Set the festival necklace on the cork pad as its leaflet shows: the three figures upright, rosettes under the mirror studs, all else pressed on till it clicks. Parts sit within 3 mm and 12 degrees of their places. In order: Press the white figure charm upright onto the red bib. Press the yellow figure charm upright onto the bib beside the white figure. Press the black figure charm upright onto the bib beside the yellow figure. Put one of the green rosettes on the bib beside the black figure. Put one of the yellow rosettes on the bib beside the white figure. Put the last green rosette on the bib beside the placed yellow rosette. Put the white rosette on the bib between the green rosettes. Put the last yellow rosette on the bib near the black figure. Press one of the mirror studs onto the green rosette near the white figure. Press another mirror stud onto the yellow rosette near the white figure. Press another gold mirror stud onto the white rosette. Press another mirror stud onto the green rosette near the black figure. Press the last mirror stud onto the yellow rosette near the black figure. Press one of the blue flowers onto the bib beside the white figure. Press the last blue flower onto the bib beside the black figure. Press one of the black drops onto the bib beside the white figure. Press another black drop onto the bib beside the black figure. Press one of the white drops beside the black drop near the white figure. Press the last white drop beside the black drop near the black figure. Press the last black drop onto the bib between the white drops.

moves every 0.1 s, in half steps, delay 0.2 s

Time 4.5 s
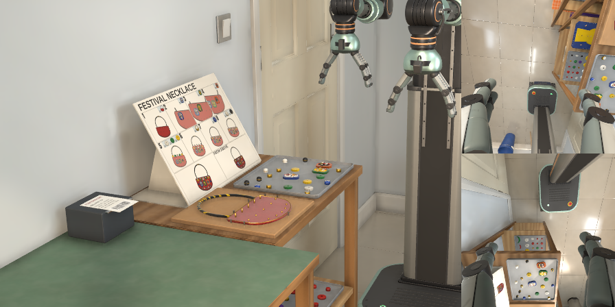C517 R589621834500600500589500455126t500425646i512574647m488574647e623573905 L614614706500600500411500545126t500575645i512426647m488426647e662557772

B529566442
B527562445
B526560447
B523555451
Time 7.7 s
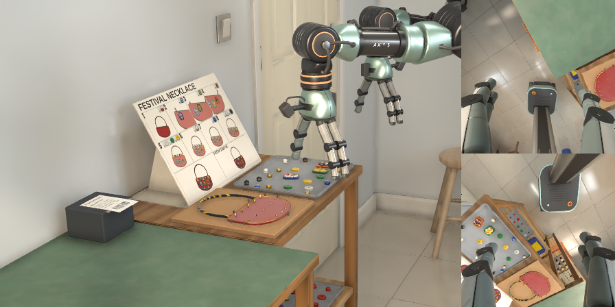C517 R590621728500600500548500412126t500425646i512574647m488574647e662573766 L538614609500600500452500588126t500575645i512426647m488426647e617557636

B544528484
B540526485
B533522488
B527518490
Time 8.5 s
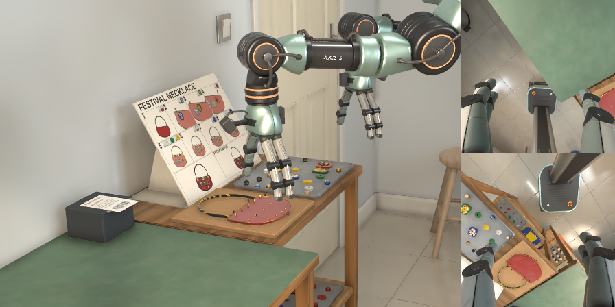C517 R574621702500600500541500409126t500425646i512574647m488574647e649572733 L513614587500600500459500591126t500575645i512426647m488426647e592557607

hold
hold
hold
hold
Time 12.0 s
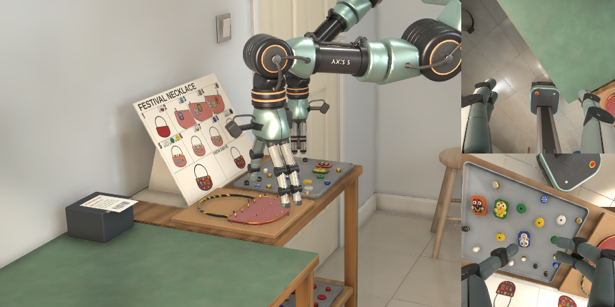C517 R543652755501600500488500401052t500463636i512532631m488532631e599546786 L517614578500600500459500591126t500575645i512426647m488426647e593560600

R487518527502508502500t500503497i500501500m500501500 L506498492
Rt500502501i500498499m500498499
Rt500500501i500500499m500500499
Rt500501500
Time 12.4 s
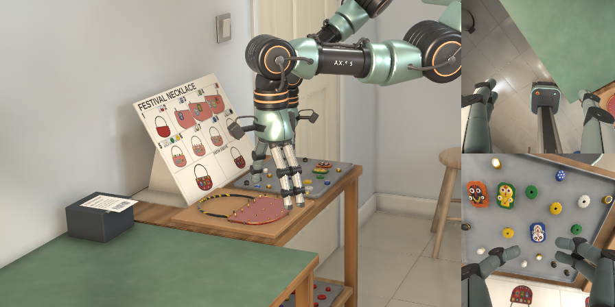C517 R538659763500600500479500402048t500466631i512532631m488532631e598552782 L518614576500600500459500591126t500575645i512426647m488426647e594560599

Rt500501497
R502498500
hold
L506496500
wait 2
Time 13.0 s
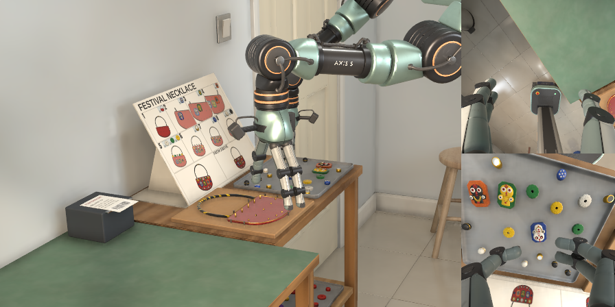C517 R538659764500600500479500402047t500467630i512532630m488532630e598552782 L518614576500600500459500591126t500575645i512426647m488426647e594560599

hold
hold
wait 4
R504494498
hold
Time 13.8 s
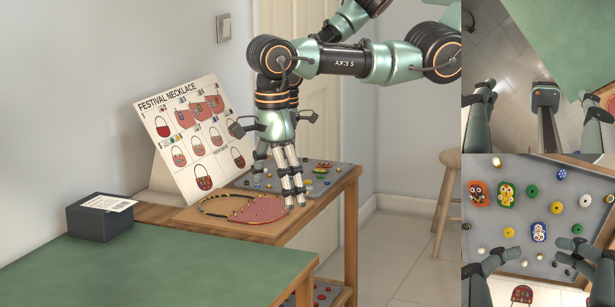C517 R538659763500600500479500402047t500467630i512532630m488532630e598552782 L518614576500600500459500591126t500575645i512426647m488426647e594561599

hold
hold
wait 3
R506514500500498500500
R508532498
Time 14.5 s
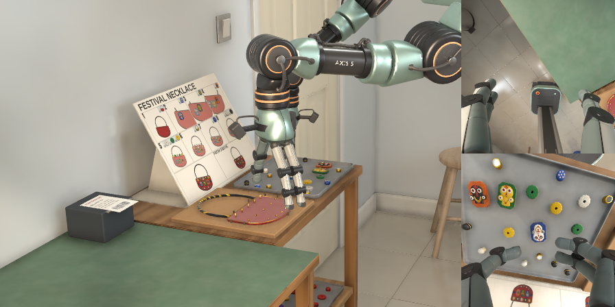C517 R538659763500600500479500402047t500467630i512532630m488532630e598552782 L518614576500600500459500591126t500575645i512426647m488426647e594561599

R508542498500496500500
R508542498
R506528498
hold
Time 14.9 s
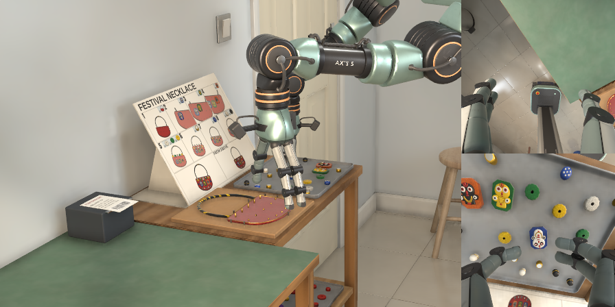C517 R539666763501600500481500402047t500467630i512532630m488532630e600557778 L518614576500600500459500591126t500575645i512426647m488426647e594561599

hold
hold
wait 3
R502508500t500504500i500495500m500495500
R502518500500502500500
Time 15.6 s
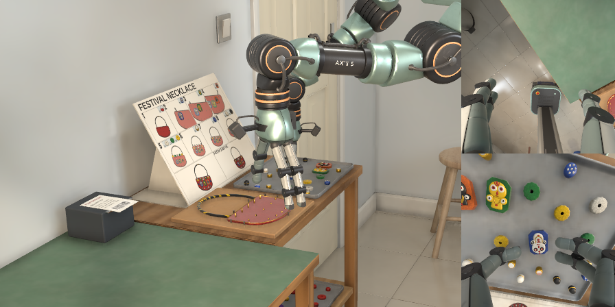C517 R539668763500600500481500402047t500467630i512532630m488532630e601561775 L518614576500600500459500591126t500575645i512426647m488426647e594561599

R502520498
R502518498t500503499i500499500m500499500
R502512498t500506498i500498499m500498499
R504508500t500501500i500499500m500499500
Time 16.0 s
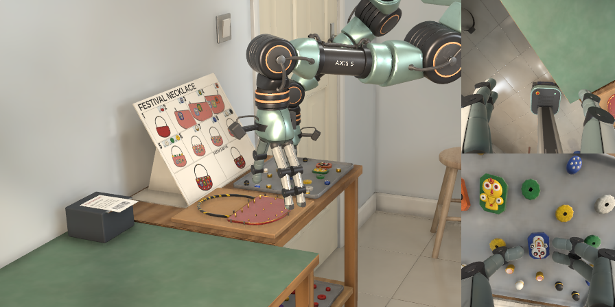C517 R539672763501600500480500402039t500471630i512527630m488527630e601563773 L518614576500600500459500591126t500575645i512426647m488426647e594561599

R502504500t500502499i500497499m500497499
R502504500t500497501i500501501m500501501
Rt500499501i500500501m500500501
hold
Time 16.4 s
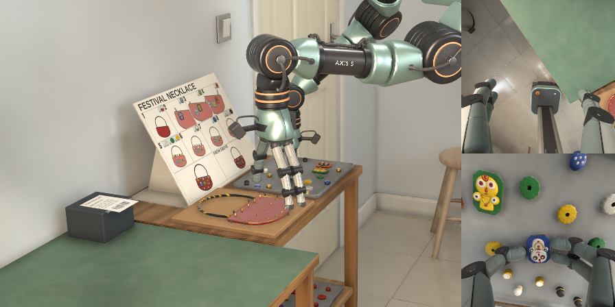C517 R539674763501600500480500402034t500474628i512525630m488525630e600565771 L518614576500600500459500591126t500575645i512426647m488426647e594561599

hold
Rt500499501i500501501m500501501
hold
R502496500
R502492498m500502502
R502492498m500501501
hold
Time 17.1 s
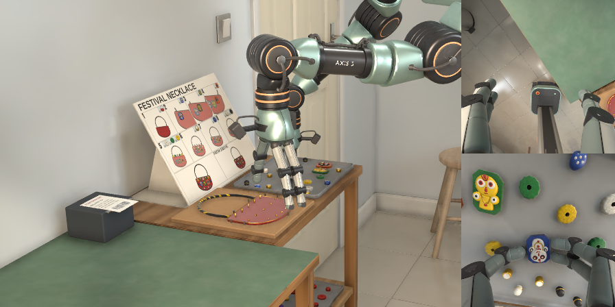C517 R539674763500600500480500402035t500473629i512526630m488526630e600565771 L518614576500600500459500591126t500575645i512426647m488426647e594561599

Rm500499499
L504498498
R502496500t500505500i500496500m500495500
Ri500495500m500495500
Ri500495500m500495500
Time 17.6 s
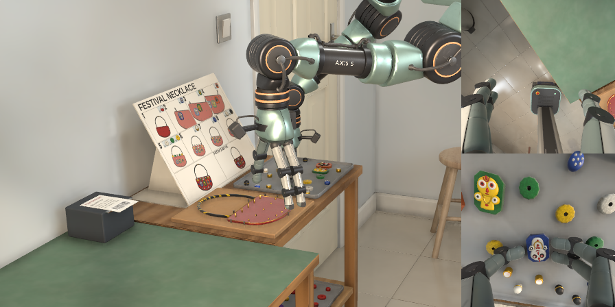C517 R539673763500600500480500402036t500472630i512526631m488526631e600565771 L518614576500600500459500591126t500575645i512426647m488426647e594561599

Rt500503500i500495500m500495500
Rt500498500i500495500m500499500
Rt500499499i500499499m500499499
Rt500500498
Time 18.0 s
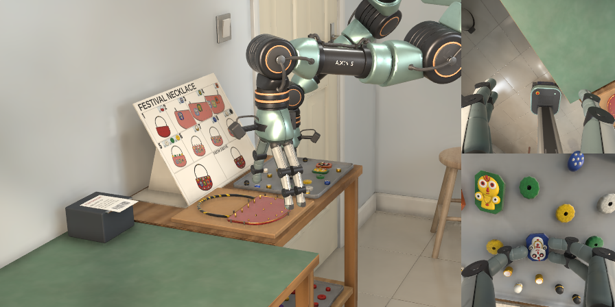C517 R539673763500600500480500402027t500477630i512521631m488521631e600565771 L518614576500600500459500591126t500575645i512426647m488426647e594561599

R502494500t500503499i500499499m500497499
R502488500
R502480500i500498500
R504476498
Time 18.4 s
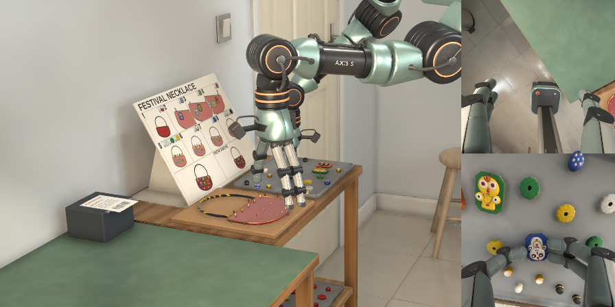C517 R539673763500600500480500402027t500476629i512520630m488520630e600564772 L518614576500600500459500591126t500575645i512426647m488426647e594561599

R502480498
hold
hold
hold
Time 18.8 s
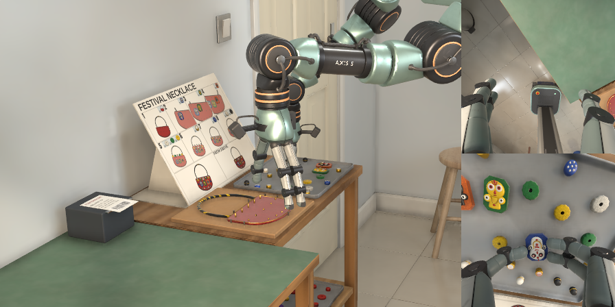C517 R539669763500600500480500402026t500476630i512520631m488520631e601561774 L518614576500600500459500591126t500575645i512426647m488426647e594561599

R502490498
R502480496
R499474486
R492474468500504500500
R483482441500506500500
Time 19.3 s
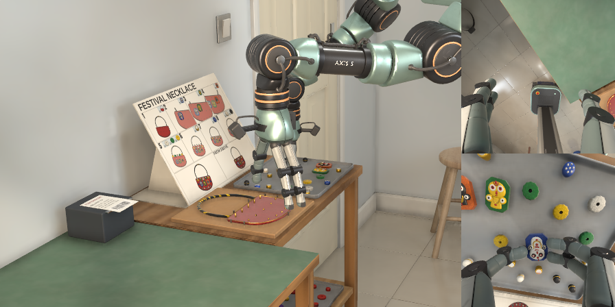C517 R539668763500600500480500402026t500476630i512520631m488520631e601560776 L518614576500600500459500591126t500575645i512426647m488426647e594561599

R471490413500510500500
R464496394500512500500
R461498380500512500500
R461498378500512500500
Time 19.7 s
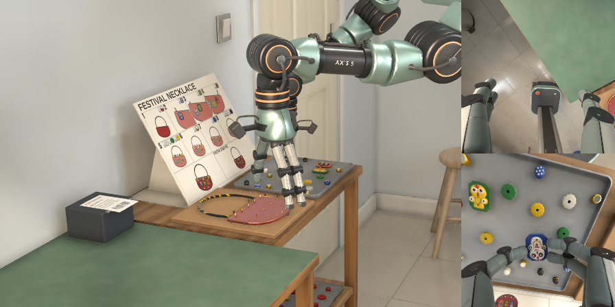C517 R535664752500600500476500403026t500476630i512520631m488520631e600564772 L518614576500600500459500591126t500575645i512426647m488426647e594561599

R461498378500514500500
R461498380500514500500
R462498382500512502500
R459496380500512502500
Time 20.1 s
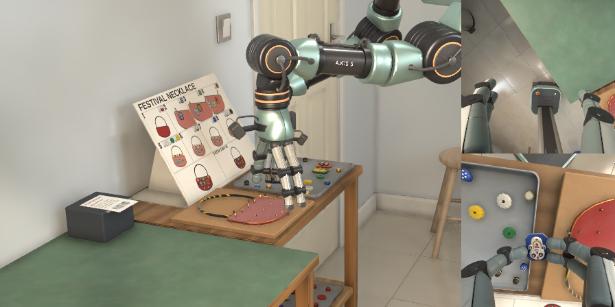C517 R527664727501600500467500406026t500476630i512520631m488520631e597578752 L518614576500600500459500591126t500575645i512426647m488426647e594561599

R461496380500514500500
R464498388500512500500
R469500402500510500500
R480500431500508502500
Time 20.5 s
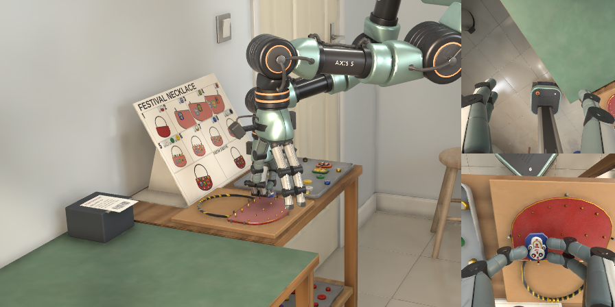C517 R518664702501600500458500409026t500476630i512520631m488520631e590584729 L518614576500600500459500591126t500575645i512426647m488426647e594561599

R488500457
R497504480500502500500
R497504490
hold
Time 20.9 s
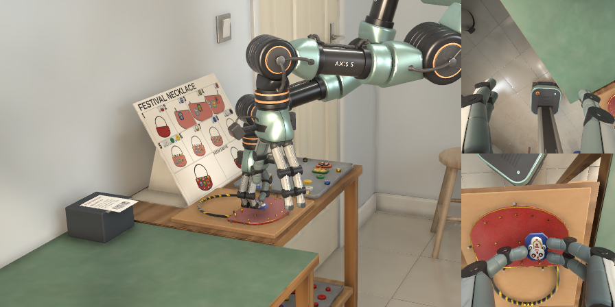C517 R513665687500600500453500412026t500476630i512520631m488520631e584584715 L518614575500600500459500591126t500575645i512426647m488426647e594561599

R502500500
hold
hold
hold
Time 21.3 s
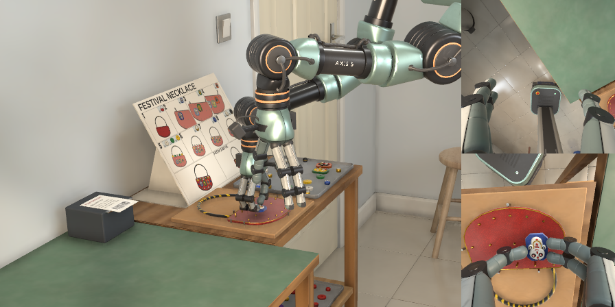C517 R512666685501600500453500412026t500476630i512520631m488520631e583584714 L518614576500600500459500591126t500575645i512426647m488426647e594561599

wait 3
R500502498
R498506498
R498508498
R500508498
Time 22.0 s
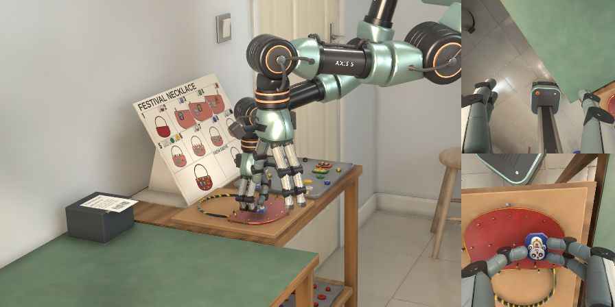C517 R512666685501600500453500412026t500476630i512520631m488520631e583584714 L518614576500600500459500591126t500575645i512426647m488426647e594561599

hold
R502502500
hold
hold
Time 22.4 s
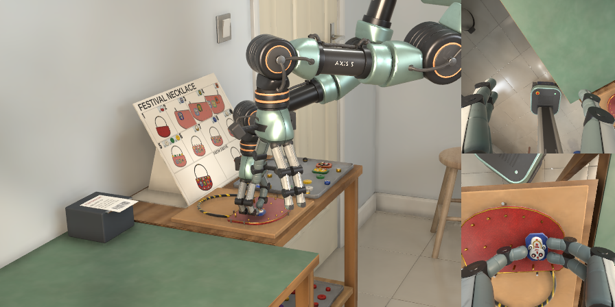C517 R511668685501600500453500412026t500476630i512520631m488520631e582583713 L518614576500600500459500591126t500575645i512426647m488426647e594561599

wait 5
R502500500
R502504500
R502506500
R504504500
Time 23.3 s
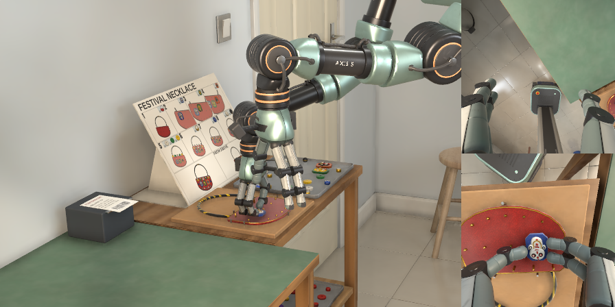C517 R511669685501600500453500412026t500476630i512520631m488520631e581583713 L518614576500600500459500591126t500575645i512426647m488426647e594561599

hold
hold
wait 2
R502500502
hold
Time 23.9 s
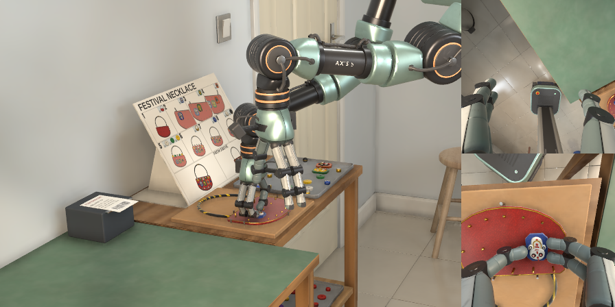C517 R512669685501600500453500412026t500476630i512520631m488520631e581583713 L518614576500600500459500591126t500575645i512426647m488426647e594561599

hold
Rt500502499m500499500
Rt500501500i500499500
Rt500499500i500501500m500501500
Rt500497500i500502500m500502500
Rt500496500i500504500m500504500
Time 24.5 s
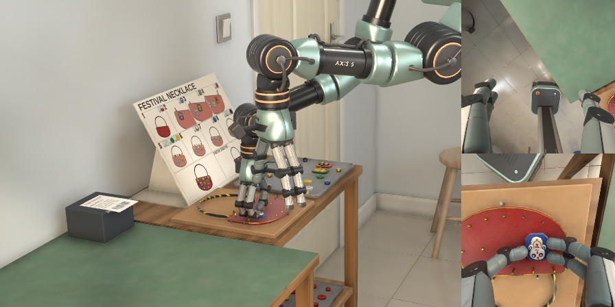C517 R512669685501600500453500412026t500477630i512520631m488520631e581583713 L518614576500600500459500591126t500575645i512426647m488426647e594561599

Ri500504500m500504500
hold
Ri500503500m500503500
hold
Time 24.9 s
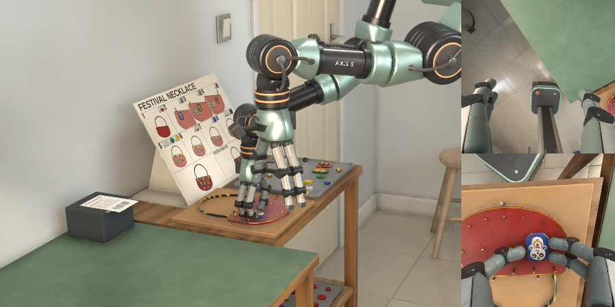C517 R512670685501600500453500412034t500473630i512524631m488524631e581583713 L518614576500600500459500591126t500575645i512426647m488426647e594561599

hold
Rt500501500
R502490500
R502482496
R493486480496500502500
R486494465494500504500
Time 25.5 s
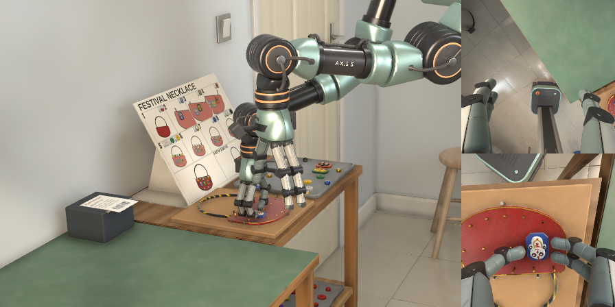C517 R512669685501600500453500412035t500473630i512526631m488526631e581583713 L518614576500600500459500591126t500575645i512426647m488426647e594561599

R488504473
R497508488498500502500
R502508498
hold
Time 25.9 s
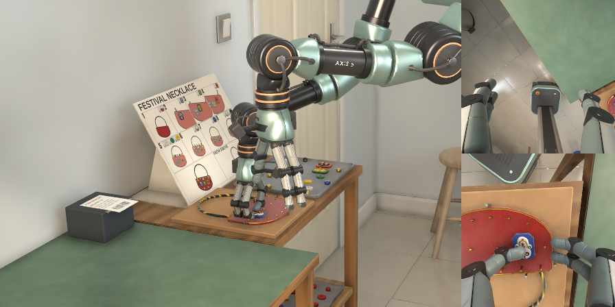C517 R509668680499600497453497412035t500474629i512526631m488526631e580582710 L518614576500600500459500591126t500575645i512426647m488426647e594561599

hold
hold
R504490500t500495502i500504500m500504500
R504476502t500491503i500506500m500506500
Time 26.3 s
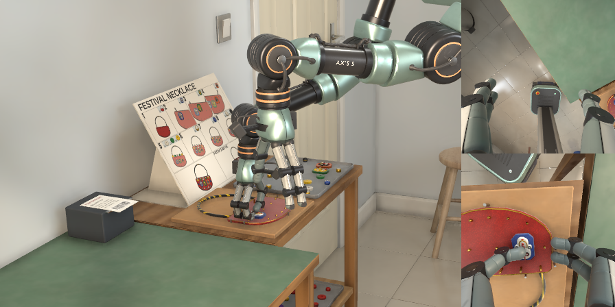C517 R509669680498600497453497412035t500474628i512526631m488526631e579582710 L518614576500600500459500591126t500575645i512426647m488426647e594561599

R509474514500506500500t500493501
R520482531500514500500t500497500
R535492554500526500500t500500499
R546496578500538500500
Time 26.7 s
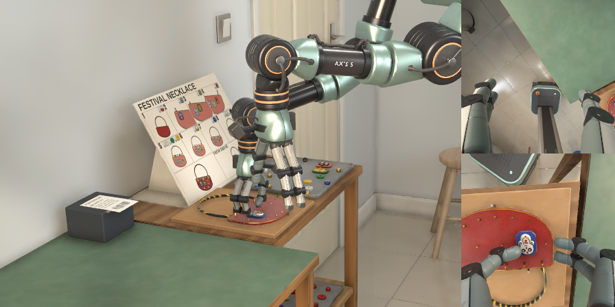C517 R510665682499600497451497413047t500467631i512531631m488531631e581583711 L518614575500600500459500591126t500575645i512426647m488426647e594561599

R553498595500546500500
R560498605500550498500
R564500611500552498500
R562500609500552498500
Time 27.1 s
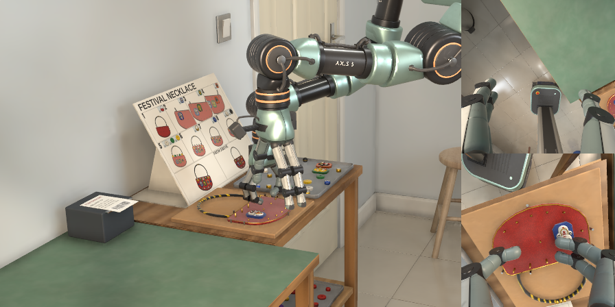C517 R521664701498600498425497434047t500467630i512532631m488532631e594585730 L518614576500600500459500591126t500575645i512426647m488426647e594561599

R562500611502554498500
R562498611502554498500
R562498607500552500500
R564498609500552500500
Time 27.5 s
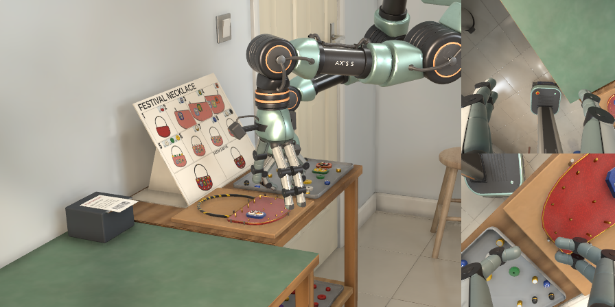C517 R532665721499600499408498462047t500467630i512532631m488532631e602580747 L518614576500600500459500591126t500575645i512426647m488426647e594561599

R564498611500554498500
R562498609500554498500
R562498609500554498500
R562500605500552500500
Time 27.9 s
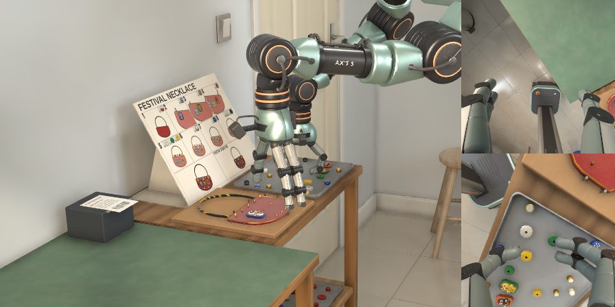C517 R545664744499600500400499499047t500467630i512532631m488532631e608567769 L518614576500600500459500591126t500575645i512426647m488426647e594561599

R559506599500548500500
R553514589500542500500
R538518566500532500500
R526516543500520500500
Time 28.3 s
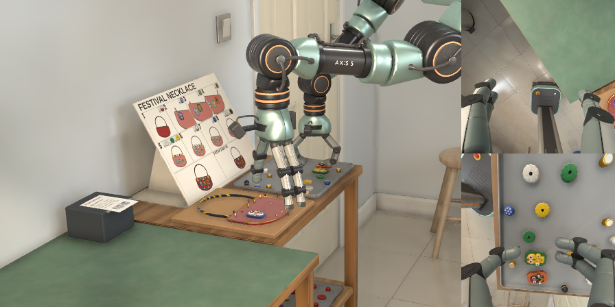C517 R557666765500600500406500534047t500467630i512532631m488532631e609550783 L518614576500600500459500591126t500575645i512426647m488426647e594560599

R513510519500510500500
hold
hold
hold
